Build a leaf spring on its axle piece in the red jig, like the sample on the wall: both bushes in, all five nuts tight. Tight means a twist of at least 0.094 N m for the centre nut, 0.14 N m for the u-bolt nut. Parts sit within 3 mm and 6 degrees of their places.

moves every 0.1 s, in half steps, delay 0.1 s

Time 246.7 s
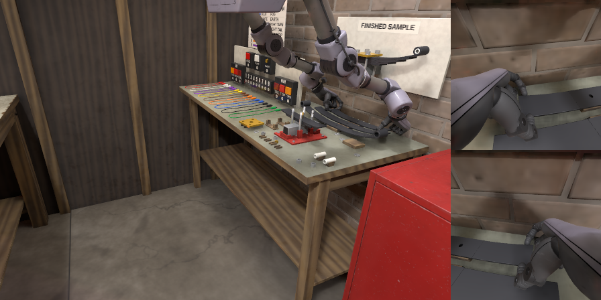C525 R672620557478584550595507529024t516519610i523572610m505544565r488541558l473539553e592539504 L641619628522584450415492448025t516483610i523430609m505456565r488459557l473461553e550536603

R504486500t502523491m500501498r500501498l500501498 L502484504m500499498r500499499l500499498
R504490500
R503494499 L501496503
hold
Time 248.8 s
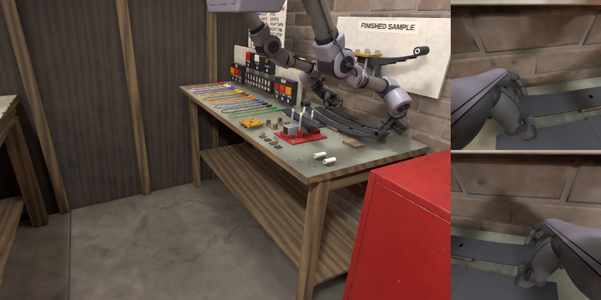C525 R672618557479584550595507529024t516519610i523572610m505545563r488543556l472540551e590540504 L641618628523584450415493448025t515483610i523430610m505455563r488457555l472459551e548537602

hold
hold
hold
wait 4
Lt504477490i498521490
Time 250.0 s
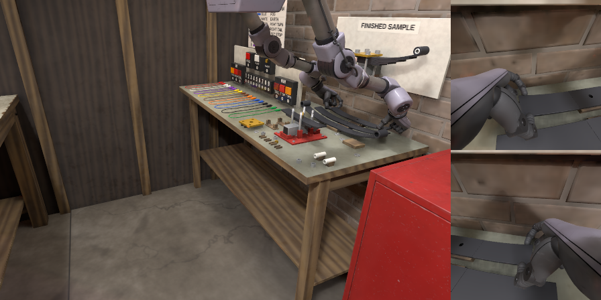C525 R672618557478584550595507530024t517520609i523573611m505545563r488543556l472540551e591540504 L641618628523584451415493448024t517482610i523429611m505455563r488457555l472459551e549537603

R512506500 L511506505
R509506501t503519493i498481491 L508506505t503480493i499519491
Rt501508497i499492497 Lt501492498i499509497
R503500499t500499500i500500501 Lt500501500i500501500
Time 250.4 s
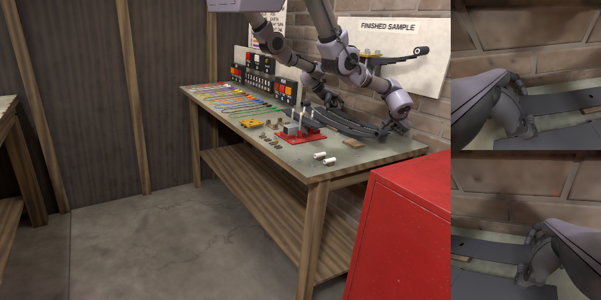C525 R674620557478584550595507530024t517520609i523573611m505545563r488543556l472540551e594538505 L643620628523584450415493448024t517481610i523429611m505455563r488457555l472459551e553533605

Ri500501500 L501498503i500499500
Rt500499500 Lt500501500i500498500
Rt500499500i500502500 Lt500501500i500497500
Rt500497500i500503500 Lt500503500i500497500
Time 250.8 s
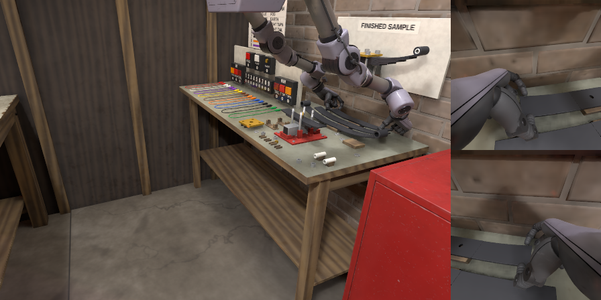C525 R674619557479584550595507530026t517519609i523574611m505545563r488543556l472540551e594538505 L643619629523584451415493448027t517483610i523427611m505455563r488457555l472459551e553533605

Rt500494502i501506502m500499502r500499502l500499502 Lt500506502i501493500m500501502r500501502l500501502
Rt499495503m500499506r500498506l501498505 Lt499506504i500493503m500501506r500501505l501502505
Rm500498507r500497506l501497506 Lt499502502i500495502m500502507r500501506l501503505
Rt498499501m500499507r500498507l500498505 Lm500501507r500501505l501502506
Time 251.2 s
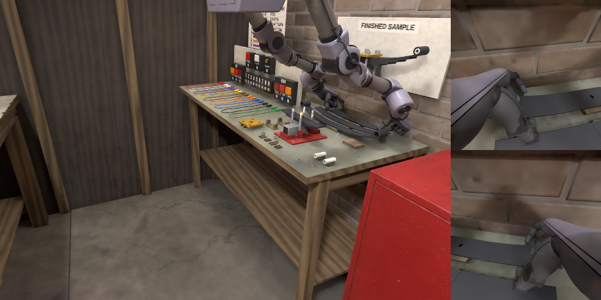C525 R674620557479584550595507530034t517513612i524580613m505543568r488541561l473538555e594538505 L643619629523584451415493448036t516489613i524420613m505457568r488458560l473462555e553533605

Rm500500505r500499505l500499504 Lm500500505r500501505
Rm500501504 Lm500499504r500501504l500500503
Lr500501503
Rt499500499r500500501 Lr500501502l500500501
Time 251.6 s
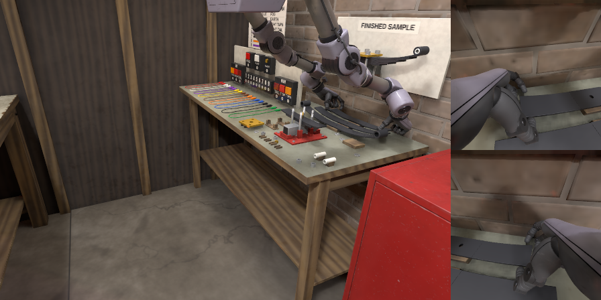C525 R674619557478584550595507530034t516513612i524580613m505543574r489540565l473537559e594538505 L643619629523584450415493448034t516488612i524420613m505456574r489460565l473462559e553533605

hold
R502502504494500498500 L503502499505500503500
R507504507488500497500 L506506499512498507500
R509508508489500495500 L506508499513498506500
R507510504 L503510499
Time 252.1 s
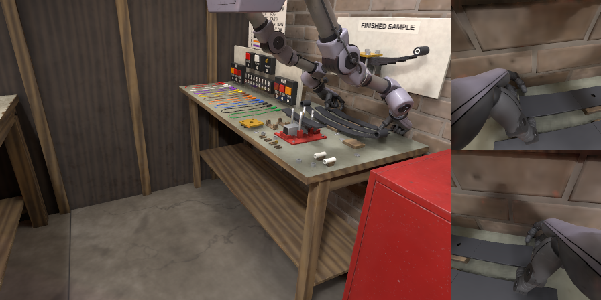C525 R675620558479587545595507529034t515513611i524580613m505544574r489540566l473537559e595536508 L643620629520587455415493447034t516488612i524420613m505456574r489460566l473463559e554533603

R502508501498500499500 L500508500502500501500
Lt499499499
Rt499500500
Rt499501500i500499499 Lt498499500i500501499
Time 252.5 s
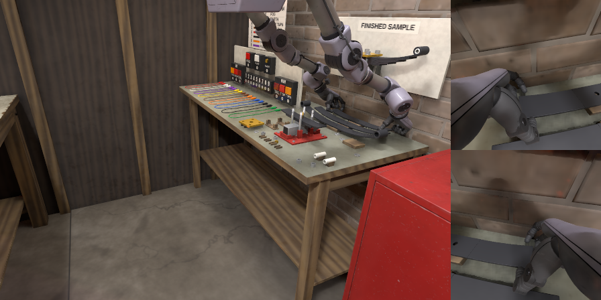C525 R676621558480588544595507529035t516512611i524580613m505544574r489540566l473537559e597535508 L644621629520588456415493447035t517488612i524420613m505456574r489460566l473463559e556531604

Ri500495497 Li500505496
Lt499499500i500505497
Ri500496498 Li500504498
Ri500496500 Li500504500
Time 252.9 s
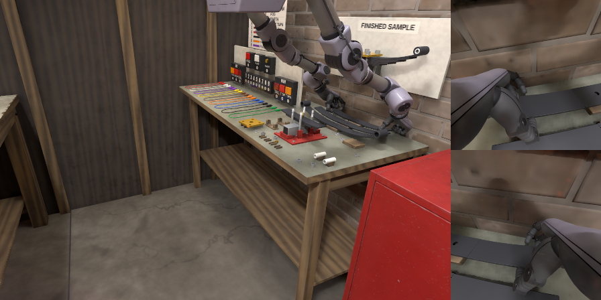C525 R676621558480588544595507529032t516512612i524576610m505544574r489540566l473537559e597535508 L644621629520588456415493447032t517488612i524424610m505456574r489460566l473463559e556531604

Ri499495500 Li500505500
Ri499495500 Li500505500
Ri499495500 Li500505500
Ri499495500 Li500505500
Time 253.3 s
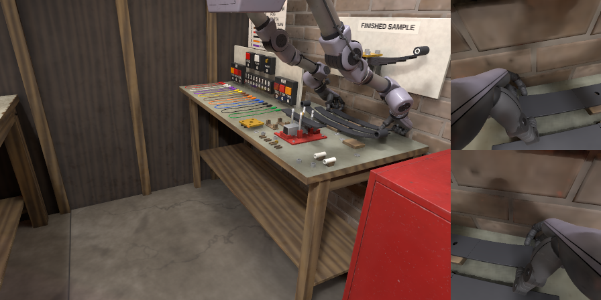C525 R676621558480588544595507529030t516512611i523570610m505544574r489540566l473537559e597535508 L644621629520588456415493447030t517488612i523430610m505456574r489460566l473463559e556531604

Rt499503499i500498499 Li500501500
Rt500513498i499491496m500500498r500500498l500501499 Lt499491498i499506497m500500499r500500499l500500499
Rt501522495i499485491m500500497r500500497l500500497 Lt500481496i499513493m500500497r500500497l500500498
Rt501525494i499481490m500500497 Lt501474493i499519489l500500497
Rm500500497r500500497l500500498 Lt501475494i499518490m500500497r500500497
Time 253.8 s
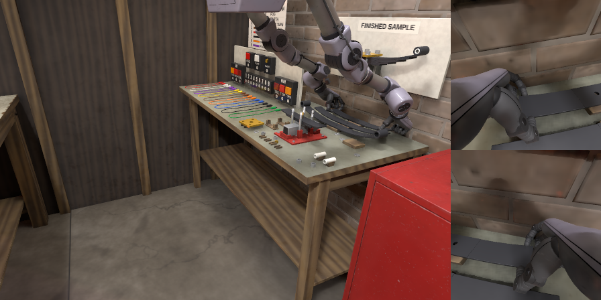C525 R676621558480588544595507529027t516514611i523568609m505544571r489540563l473537557e597535509 L644621629520588456415493447027t517486611i523432609m505456572r489460564l473463558e556531604

Rt501524493m500500497r500500497l500500498 Lt501476493i499519490m500500497r500500497l500500498
R497504498m500500497l500500498 Lm500500497l500500498
Rm500500497r500500497l500500498 Lm500500497r500500497l500500498
L496502500m500500497r500499497l500500498
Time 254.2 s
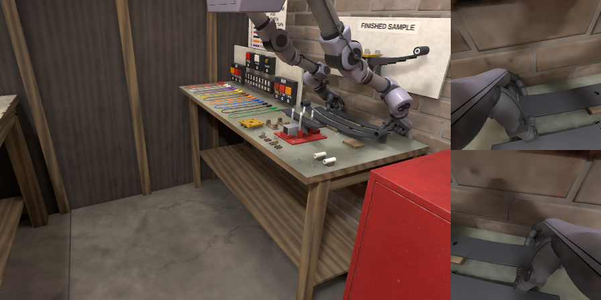C525 R676621558480588544595507529026t516515611i523568609m505544568r489540560l473537555e597535509 L644621629520588456416492447026t516485611i523432609m505456568r489460560l473463555e556531604

R497498498m500500497r500501497l500501498 L494498498
R495488497 L493490500m500500497r500499498l500499498
R493482496i498480489m500500497r500501498l500501498 L493482500
R497478498 L496478500m500500497r500499498l500499498
